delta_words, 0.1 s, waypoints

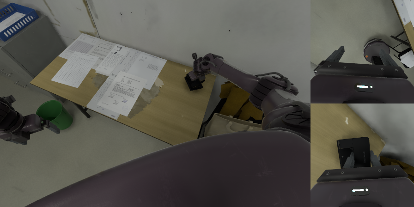R 272 727 602, 25 87 43, 89 -38 25, 44. L -442 566 175, 0 100 0, 93 0 36, 110. Camera 808, 0 87 49, 100 0 0

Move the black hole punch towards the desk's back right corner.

R right 21 down 14 away 25 ccw 1 close 13 L left 1 tipaway 0
